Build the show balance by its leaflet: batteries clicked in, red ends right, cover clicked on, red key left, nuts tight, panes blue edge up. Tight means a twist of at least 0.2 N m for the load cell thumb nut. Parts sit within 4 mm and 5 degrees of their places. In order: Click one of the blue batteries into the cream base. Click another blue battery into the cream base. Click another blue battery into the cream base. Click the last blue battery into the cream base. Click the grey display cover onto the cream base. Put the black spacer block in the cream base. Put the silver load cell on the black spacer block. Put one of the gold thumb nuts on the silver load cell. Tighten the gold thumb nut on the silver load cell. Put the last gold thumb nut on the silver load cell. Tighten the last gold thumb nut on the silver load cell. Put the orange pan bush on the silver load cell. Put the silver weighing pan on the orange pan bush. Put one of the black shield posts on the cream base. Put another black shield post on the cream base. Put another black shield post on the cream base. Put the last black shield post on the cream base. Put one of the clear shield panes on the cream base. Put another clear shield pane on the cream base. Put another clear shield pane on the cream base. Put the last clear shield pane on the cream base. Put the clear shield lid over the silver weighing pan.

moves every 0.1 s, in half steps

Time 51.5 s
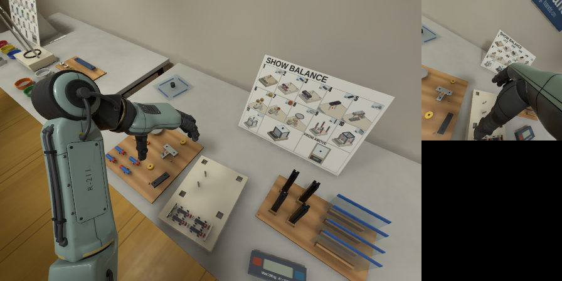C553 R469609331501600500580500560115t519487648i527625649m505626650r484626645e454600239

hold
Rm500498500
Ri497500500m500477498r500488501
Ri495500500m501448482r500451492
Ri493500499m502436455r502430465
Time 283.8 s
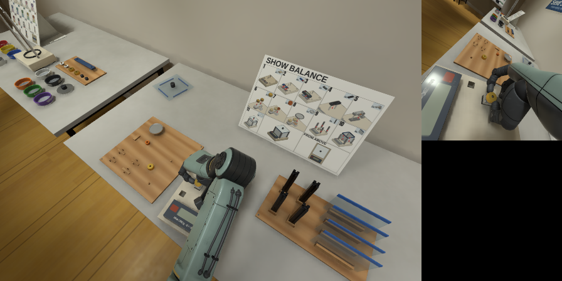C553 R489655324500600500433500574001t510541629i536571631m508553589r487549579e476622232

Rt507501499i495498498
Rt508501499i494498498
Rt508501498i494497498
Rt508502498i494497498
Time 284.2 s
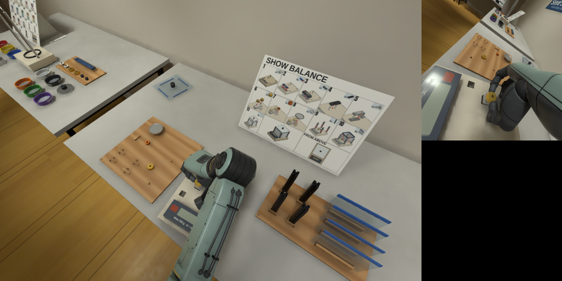C553 R489655324500600500433500574007t516538629i529574631m508553589r487549579e476622232

Rt507503498
Rt506503498i498496498
Rt503498500i499502500
R498500499t502497500i499505500
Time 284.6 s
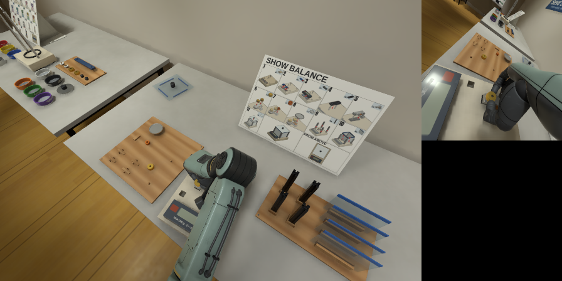C553 R489655324500600500433500574009t522536629i524575631m508553589r487549579e476622232

Rt500497500i500505500
Rt496498500i505503500
R500500500t489500500i510499500
Rt486503500i513495500
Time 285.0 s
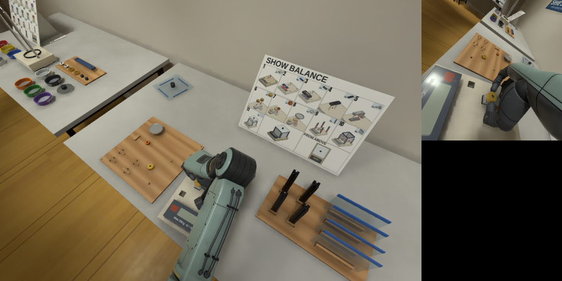C553 R489655324500600500433500574014t518533629i529579631m508553589r487549579e476622232

Rt489505500i510494500
Rt496505499i504494499
Rt501506499i498493499
Rt504507499i495493498
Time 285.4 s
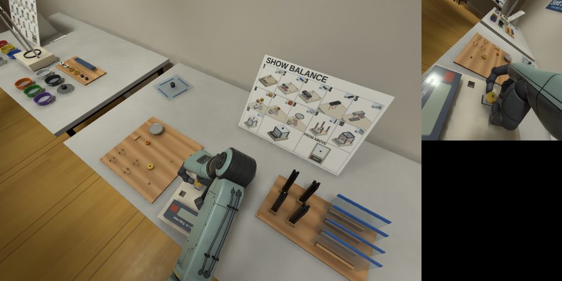C553 R489655324500600500433500574004t508539628i538572630m508553589r487549579e476622232

Rt505505500
hold
Rt505501499i496497498
Rt506501499i495497498
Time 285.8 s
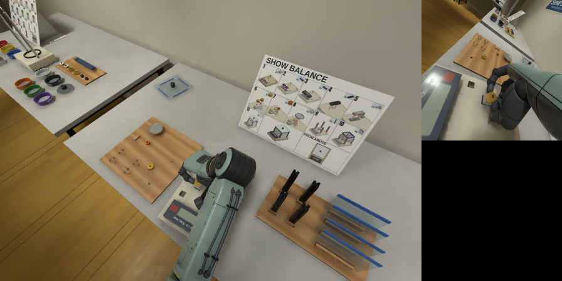C553 R489655324500600500433500574002t511541629i535571631m508553589r487549579e476622232

Rt507500499i494498498
Rt508501499i494498498
Rt508502498i494497498
Rt508502498i495497498
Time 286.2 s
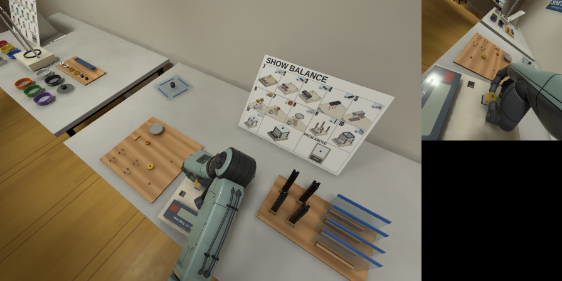C553 R489655324500600500433500574007t517538629i528574631m508553589r487549579e476622232

Ri496496498
Rt503498500i497501500
Rt502497500i499504500
Rt501496500i500505500
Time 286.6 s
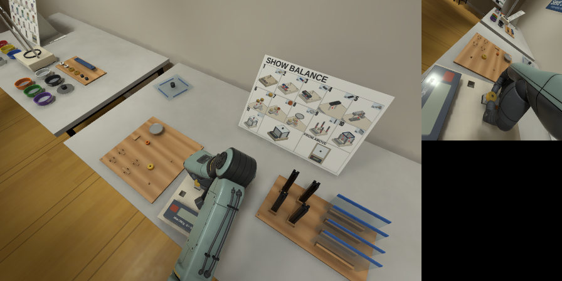C553 R489655324500600500433500574011t522535629i523576631m508553589r487549579e476622232

Rt498498500i504503500
Rt492500500i509500500
Rt487502500i512496500
Rt486504500i511494500
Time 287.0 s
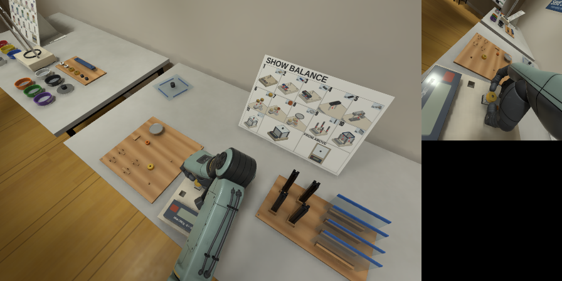C553 R489655324500600500433500574013t515534629i532578631m508553589r487549579e476622232

Rt492505500i506494500
Rt499506499i500494499
Rt504507499i496493498
Rt505507499i496494498
